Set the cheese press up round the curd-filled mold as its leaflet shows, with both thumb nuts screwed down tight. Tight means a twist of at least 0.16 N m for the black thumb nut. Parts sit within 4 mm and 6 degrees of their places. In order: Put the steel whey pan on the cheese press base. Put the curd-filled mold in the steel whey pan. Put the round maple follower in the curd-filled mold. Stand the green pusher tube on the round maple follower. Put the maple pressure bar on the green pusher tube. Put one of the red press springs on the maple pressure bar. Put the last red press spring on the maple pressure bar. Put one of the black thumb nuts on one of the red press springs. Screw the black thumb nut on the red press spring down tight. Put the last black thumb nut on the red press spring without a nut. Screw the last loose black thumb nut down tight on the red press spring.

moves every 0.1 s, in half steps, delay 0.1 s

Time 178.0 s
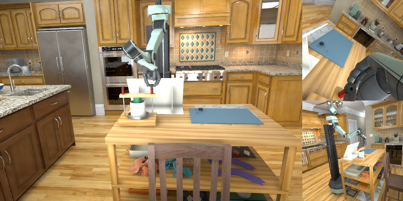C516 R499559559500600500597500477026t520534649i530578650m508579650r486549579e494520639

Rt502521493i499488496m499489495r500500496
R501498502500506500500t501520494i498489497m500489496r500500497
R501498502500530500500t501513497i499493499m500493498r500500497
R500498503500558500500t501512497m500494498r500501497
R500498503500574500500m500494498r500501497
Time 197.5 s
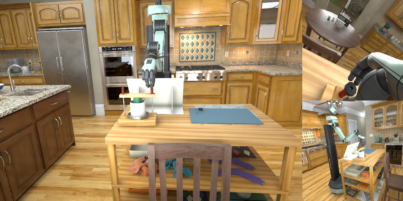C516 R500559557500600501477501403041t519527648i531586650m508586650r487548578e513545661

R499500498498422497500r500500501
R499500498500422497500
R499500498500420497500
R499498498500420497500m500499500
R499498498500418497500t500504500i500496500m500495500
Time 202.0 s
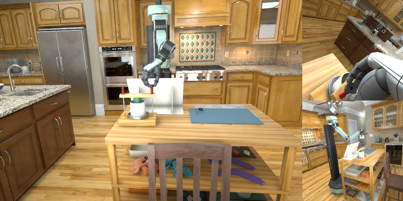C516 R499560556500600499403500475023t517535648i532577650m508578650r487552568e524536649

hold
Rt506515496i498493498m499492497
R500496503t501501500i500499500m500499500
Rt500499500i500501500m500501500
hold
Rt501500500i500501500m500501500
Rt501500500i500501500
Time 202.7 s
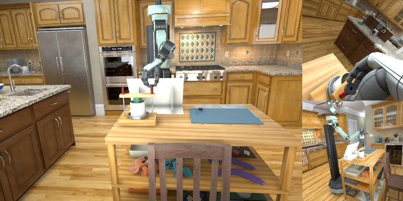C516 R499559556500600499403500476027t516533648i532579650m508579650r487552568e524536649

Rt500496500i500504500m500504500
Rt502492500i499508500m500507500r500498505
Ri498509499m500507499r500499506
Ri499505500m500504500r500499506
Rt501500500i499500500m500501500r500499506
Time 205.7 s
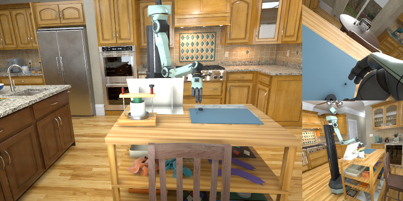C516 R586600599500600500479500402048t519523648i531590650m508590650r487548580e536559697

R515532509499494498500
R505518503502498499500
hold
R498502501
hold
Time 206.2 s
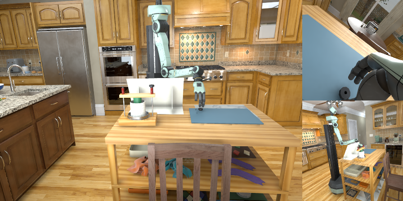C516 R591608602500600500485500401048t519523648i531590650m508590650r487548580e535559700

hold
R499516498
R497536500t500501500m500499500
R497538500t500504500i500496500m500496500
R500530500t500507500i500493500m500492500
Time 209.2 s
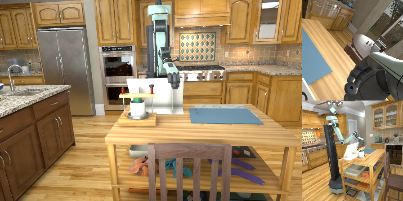C516 R535567578501600500527499404025t520535648i531580650m508578649r487552568e520555680

R394462502503482500500
R395468499503482500500
R394474489500482500500
R394480482500482500500
R393484475501482502500t502520494i499489497m500491497
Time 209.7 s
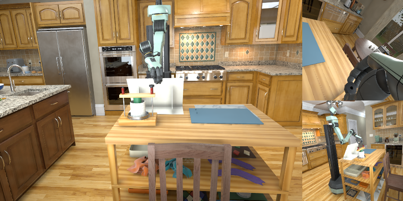C516 R506557578501600500543500410025t520535648i530580650m508578649r487552568e506550670

R395486474501482502500
R395490471500482500500
R396494472500480500500
R398492471500480500500
R401488469498482501500t501519494
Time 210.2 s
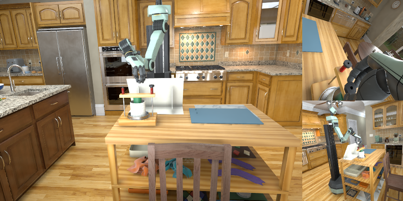C516 R476554570501600501559500420025t520535648i531580650m508578649r487552568e488537658

R411492471500484503500
R423498474500486503500
R447504481498490501500
R468508489498494501500
R488512497
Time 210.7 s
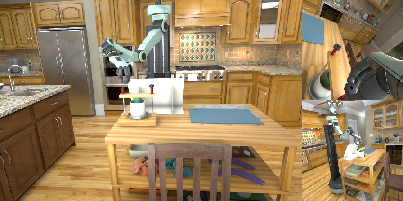C516 R454553563501600501571500429025t520535648i531579650m508578649r487552568e473519648

R497512500t502518495i498490497m500492497
R501510502t501512497i499493498m500494498r500500499
hold
Rt501513497
hold
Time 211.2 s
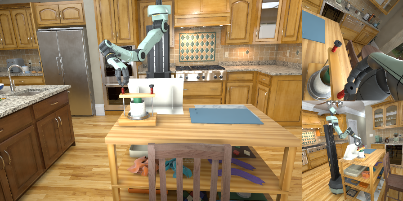C516 R452556563500600501572501430026t520534648i531580650m508578649r487552567e473518648

hold
hold
R500502500
R502504499
R502506499
R502508499
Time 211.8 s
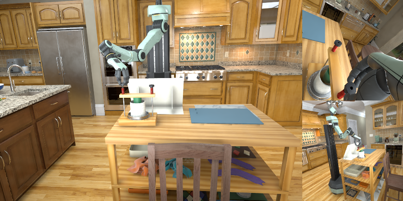C516 R452556563500600501571501430026t520534648i531579650m508578649r487552567e473518648

R500510500
R500510500t501514496
R500508500
hold
Rt502517495i498492498m500493497
Rt502520494i498490497m500491496
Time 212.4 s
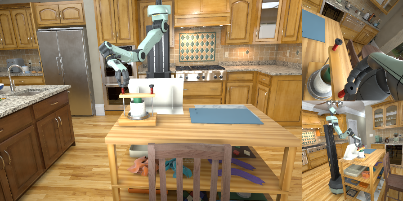C516 R452558562500600501571500430026t520534648i531579650m508578649r487552567e473519648

Rt502522493i498489497
Rt503523493m499490497
R501502502500520500500i499488497
R501502502500548500500
R501502502500566500500
R504504502500574500500
R504504502500576500500t502521493i498489497m500491496
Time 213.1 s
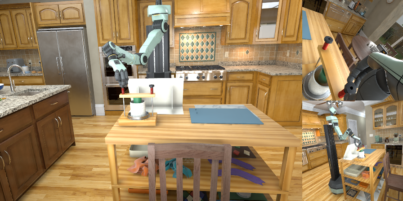C516 R452558562501600501547501412025t520535648i531579650m508578649r487552567e477527654

R503504500500578500500
R503504500501580502500t503520494i498490497m500492497
R503502500501578502500
R503502500500578503500t503521494i498489497m500491497
R503502500500578503500
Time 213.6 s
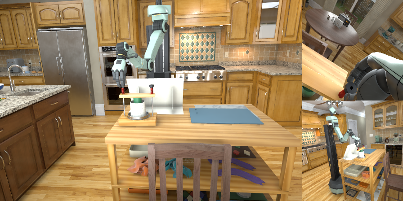C516 R452559562501600500476501403025t520535648i531579650m508578649r487552567e490539660

R502502499500578500500
R502502499500580500500
R503502498501580502500
R503502498501578502500
R502502496503580500500
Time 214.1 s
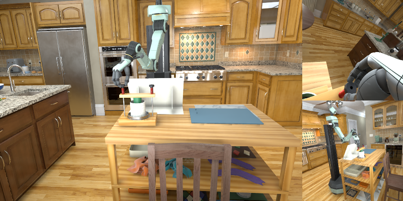C516 R452559561501600499416500445025t520535648i530579650m508578649r487552567e499539656

R502502496503582500500
R502502496501580502500t501511497i499495498m500496498
R500502497501576502500t501500500i500500501m500499500
R500502497503546500500t500499500i500501500m500501500
R500502500502488499500
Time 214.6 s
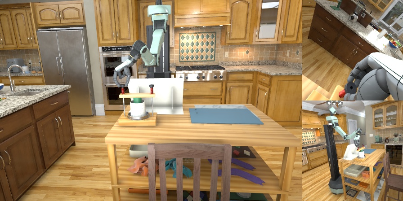C516 R451559561500600499401500517027t519534648i530580650m508579649r487552567e502526642

R500502500500442500500t501500500i500501500m500501500
R500500503500424500500t501499500i500501500
R500498503500420500500t500495500i500505500m500505500r500500501
R501498502498420501500m500506500r500498506
R500500500497420500500t500496500i500503500m500506500
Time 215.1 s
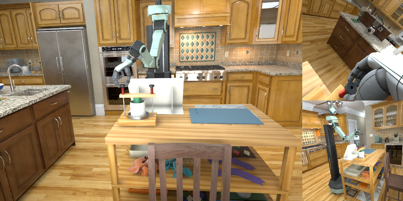C516 R452559561501600500404501471032t520531648i530583650m508582649r487552567e501535651

R498502501499422498500t500498500m500502500r500499506
R497500502499424498500r500499506
R497498502499426498500m500499500r500499506
R497500502499426498500
R498502501499424498500r500499502
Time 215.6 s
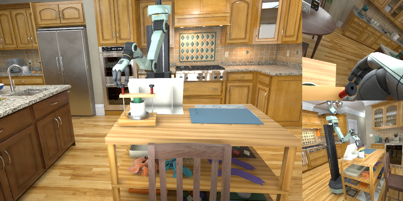C516 R452559561500600501449501414040t520527648i530586650m508586649r487549577e495541660

R497500500499422498500
R497498500500422497500t500501500i500498500m500499500r500500501
R497500500500424497500t500504500i500495500m500495500
R497500500500424497500m500496500
R499500498500424497500i500495500m500496500
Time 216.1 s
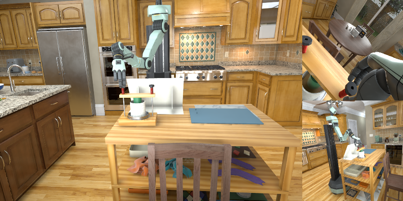C516 R452559562499600501520501402037t520528648i530584650m508584649r487548580e483534658

R500498500500428497500t500503501i500499500m500496501
R498498501500442497500i500501500m500496501
R498498501500490497500t500504500m500501500
R500500503500540500500t500506498i500496499m500497498r500500499
R501500504500566500500t501517495i499489498m500491496r500500497
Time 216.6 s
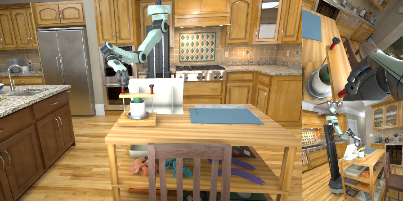C516 R452559562500600501564500424029t520532649i531582650m508580651r487549580e474522651

R504498502500576500500t503525492i498484496m499485495r500500496
R503500500500578500500t503525492m499485495
R500498500500578500500t504524492i498486496r500500497
R500498500501578502500t504523493m500488496r500500497
R500498500500578503500t504520494i498488497m500489496r500500497
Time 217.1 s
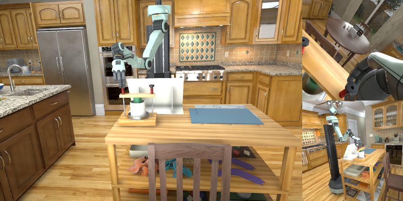C516 R452559562502600501501501400024t518536648i531578650m507578649r487549575e486537660

R503498500500576503500t503519494i498489497m500490496r500501497
R503498500501576502500t503517495i498491497m500492497r500501497
R502500499501576502500t503514496i499492497m500493497r500501497
R500500500501576502500t503513497i499492498m500493498r500501497
R500498500501576502500
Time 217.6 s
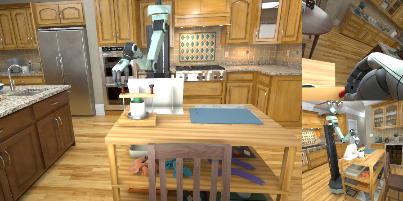C516 R452559561501600500433501425024t519535648i531578650m508578650r487550570e497541659

R502500499501578502500t502515496r500501498
R502500499501580502500i498492498r500501499
R502498499503580500500t502512497i498493498m500495498
R500498497502578499500t501505499i499497499m500498499
R500498497500574500500t501500500i501500500m500500499r500499501
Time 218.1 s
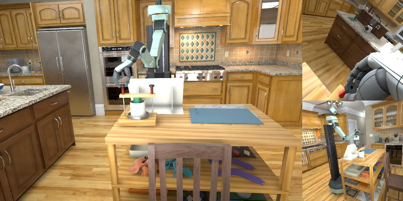C516 R451559561501600499400501491025t520534648i531578650m508577650r487551568e502532647

R500498500501534502500t501500500i501501500m500501500
R500498500503474500500t501500500i500501500
R501498502502436499500t500499500i500501500m500501500
R500500503500422500500t500498500i500502500m500502500
R498502501498418501500t500494500i500506500m500506500r500500501
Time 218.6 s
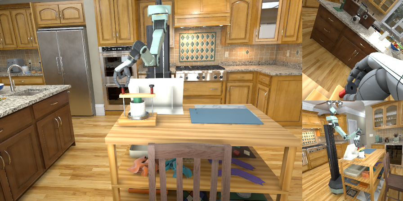C516 R451559560501600500400501499028t520532649i532580650m508579650r487550569e502530645

R500502500499420498500t500493500i499506500m500507500r500499506
R500502500499422498500t500496500i499504500m500504500r500499507
R500502500499422498500t500499500r500499507
R500502503499422498500r500499505
R500498503499422498500
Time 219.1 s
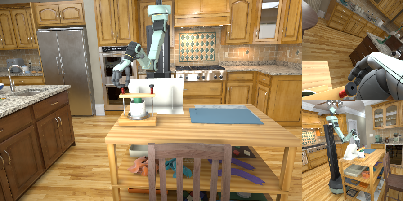C516 R452559561500600501429501430041t520526649i531586650m508586650r487549576e498540658

R500500500499422498500r500500502
R499500498499422498500
R499502498500422497500r500500501
R499500498500422497500t500503500i500497500m501497500
R498500501500422497500t500505500i500495500m501495500
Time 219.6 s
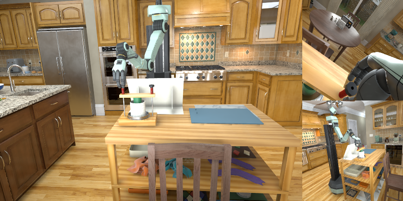C516 R452559562499600501495501400041t520526649i531586650m508586650r487549579e487538660

R498498501500424497500t500505500i500495500m500495500
R497498500500426497500t500504500i500495500m500495500
R499500498500428497500t500504500i500495500m500495500
R500500500500442497500t499504500i500499500
R501498502500472497500t500510497i499494498m500496498r500500499
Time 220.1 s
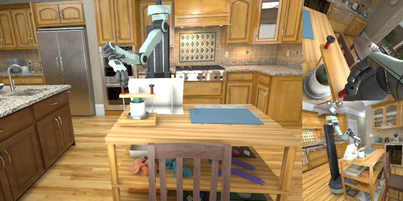C516 R452559562499600500562501422028t520532649i531580650m508579650r487548580e475523651

Rt501522493i498488496m499491496r500500496
Rt502524492i498487496m499490495
Rt501515496i499491498m500494498r500500496
Rt501512497i499492498r500500497
Rm500495498r500500497
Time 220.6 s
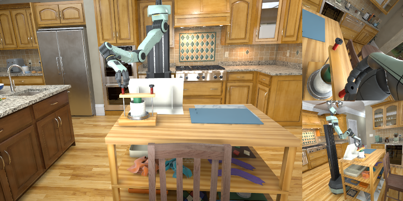C516 R452559562500600500571500430024t520535648i531579650m508577649r487548575e473519649

R501498502500512500500t501511497i499493498r500500497
R501498502500538500500t501510497m500496498r500501497
R501498502500560500500r500501497
R503498500500570500500t502511497m500495498r500501497
R503496500500576500500t502515496i498492498m500494498
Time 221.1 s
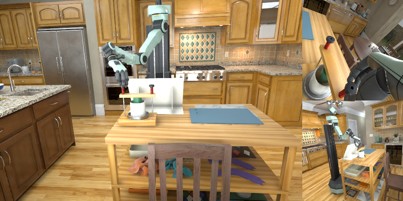C516 R452559562501600501551500414025t519534648i531579650m508578649r487549571e477527653

R503496500500578500500t503520494i498490497m500492497r500501498
R503498500500578503500r500502499
R503498500500578503500t503521494i499488497m500490497
R502498499501576502500
R502498499501576502500
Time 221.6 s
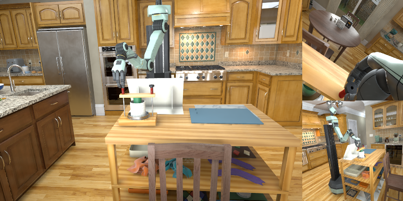C516 R452559561501600500479500402024t519535648i531579650m508577649r487551568e489539661

R502498499501576502500t504520494i498490497m499491496
R502498499501574502500t503518495m499492497
R502498499501576502500t503516496i498492498m499493498
R502498499501578502500t503515496m500494498
R502498499501578502500
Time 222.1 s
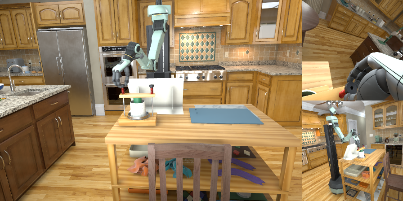C516 R452559561502600499420501441024t519534648i531578650m508576649r487552568e499539657

R502500499501580502500t503514497m500495498
R502500499503580500500t502510498i499495499m500496499
R500500497503578500500t500503500i500498500m500499500
R499500498503564500500t500500499i500501500m500501500
R500500500503510500500t501500500
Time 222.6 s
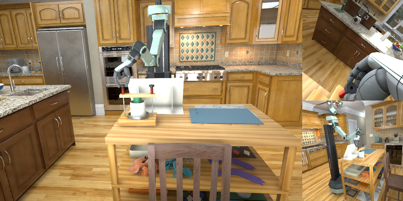C516 R451559561500600498401501512026t519533649i531579650m508577650r487552568e502528643

R500500500503456500500t501500500i500501500m500501500
R500500503502428499500t501499500i500501500m500501500
R500500503502420499500t500497500i500504500m500503500
R500500500500420500500t500494500i500506500m500508500r500498504
R500502500500420500500r500499506
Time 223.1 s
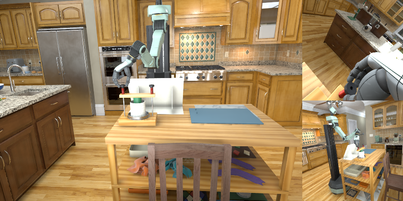C516 R451559561501600500403501477031t520531649i531581650m508580650r487552568e501534650

R500502500500422500500t500498500m500504500r500499506
R500502500499422498500r500499506
R500500500499422498500r500498505
R498500501499422498500r500499504
R498502501499422498500m501500500
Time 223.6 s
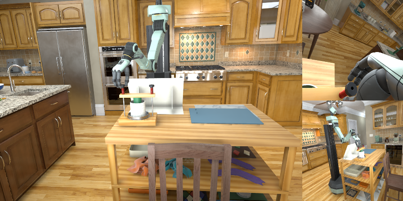C516 R452559561500600501444500417040t520527649i531586650m508586650r487549577e495540660

R498502501500422497500r500500502
R498500501500422497500t500501500i499498500m500499500
R498498501500422497500t500504500i499495500m500495500
R498500501500422497500t500505500i500494500m500495500
R500500500500422497500i500494500m500495500
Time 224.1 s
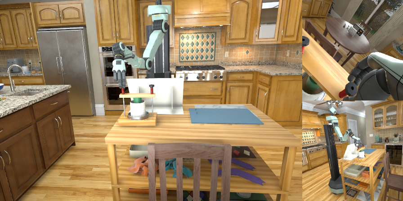C516 R452559562499600501515501401037t520528649i531584650m508585650r487548580e484535658

R500500500500426497500t500504500i500495500m500495500
R500498500500434497500t500503500
R500498500502476499500t500506499i500495499m500497499r500500499
R498500501502530499500t501518495i499490497m500493497r500500496
R500500503500564500500t502525492i498486495m499490495
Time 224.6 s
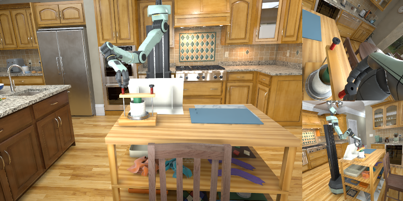C516 R452559562500600501565501424028t520532649i531579651m508579650r487548580e475522650

R501498502500574500500t502521493i498488496m499491496r500500496
R501498502500578500500t502520494i498487496m499490496r500500497
R500498500500578500500t503519495m500490497r500500497
R501498502498578501500r500500497
R501500502500578503500i498488497r500501497
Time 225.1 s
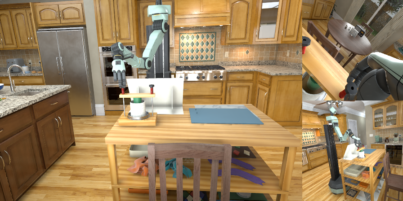C516 R452559562501600501503501400025t519534648i531577650m508578649r487549574e485536659

R501500502501578502500t503518495i498489497m500491497r500501497
R501500502500578500500t503516496m499492497r500501497
R501500502501576502500t503515496i498490497r500501497
R501500502503576500500t502514496m499493497
R501500502503578500500t502514497m500493498r499501498
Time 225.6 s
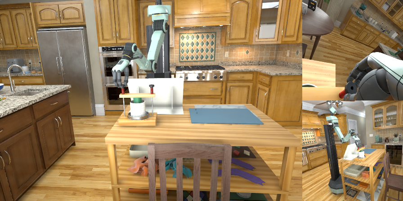C516 R452559561501600499435500424025t520534648i531578650m508578650r487550569e496541660

R501500502501578502500m500494498r499501499
R501500502501580502500
R500500500503580500500i498491498r500501500
R502500499503578500500t501507499i499496499m500497499
R500500500503576500500t499500500i501500500m500501500r500499500
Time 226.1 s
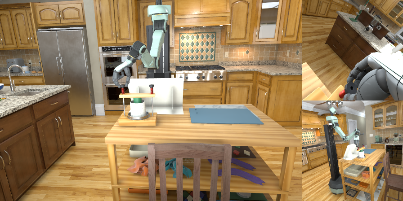C516 R451559560501600499401501490026t520533649i531578650m508578650r486551567e502533648

R501500502503540500500t500499500i500501500r500499500
R501500502500480500500m500501500
R501500502500438500500t501499500i499501500m500501500
R500498503500422500500t500499500i500501500m500502500
R498498501500418500500t500495500i500505500m500505500r500500501
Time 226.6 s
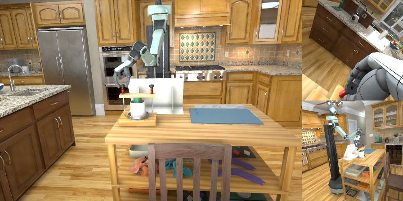C516 R451560560500600500400500501030t520531649i531580651m508579650r486551567e502530645

R500500500500418500500i500507499m500505500r500498506
R499500498499420498500i500505499m500504500r500499506
R499500498497422500500t500499500i500502500r501499507
R498500501497424500500r501499507
R500498503499424498500i500499500
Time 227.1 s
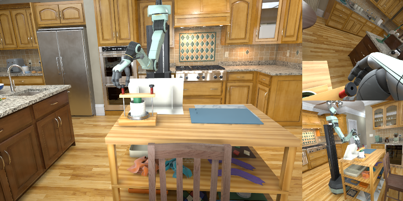C516 R452559561500600501427501431040t520527649i531586650m508585650r486549574e498540658

R498498501499424498500
R499500498498422497500
R499500498498422497500r500500501
R499496498499422498500t500503500i500498500m500498500
R500498500499422498500t500506500i500495500m500495500
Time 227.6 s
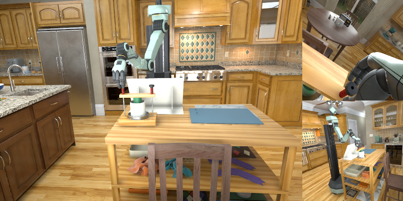C516 R452560562500600501492501400040t520526649i531585650m508585650r487548579e488538660

R500498500499422498500
R498498501500424497500t500505500i500495500m500495500
R500496500500426497500t500504500i500495500m500495500
R500496500499438498500t500508498i499497499m500496498r500500499
R501496502499466498500t501518495i498492498m500492497r500500496
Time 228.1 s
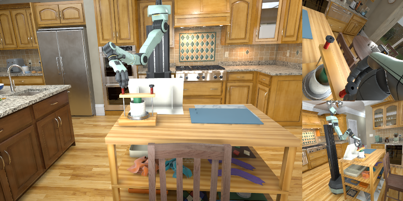C516 R452560563500600501560501420028t520533649i531580650m508580650r487548580e476524652

Rt502522493i498491497m500491496
Rt501516495i499493498m500493497r500500496
Rt501514496r500500497
R503496500500508500500t501517495i499492498m500491497r500500497
R503498500500534500500t501519494i499491497m500491496r500500497
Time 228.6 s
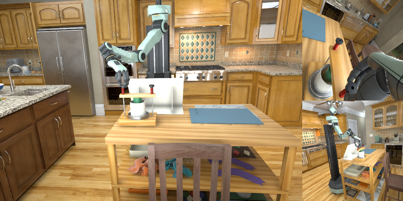C516 R452560563500600501571500430025t520535648i531579650m508579650r487548575e473520649

R503498500500560500500t501514496i499493498m500493497r500501497
R503498500500572500500t501513497i499494499m500494498r500501497
R503498500500576500500t502515495i499493498m500492497r500501497
R502498499498578501500t503519494i499492497m500490496
R502498499498578501500t504518495i499492498m500491497r499501498
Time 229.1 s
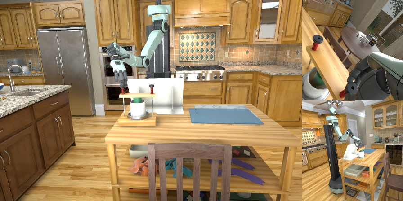C516 R452560562501600501526501403025t518535648i531578650m508579649r487549570e482533657

R502498499501578502500t504519494r499502499
R502498499501578502500t504520494i498492498m500490497
R502498499500576503500t503521494i498489497m500488496r500501499
R500498497500576503500
R500498497501576502500
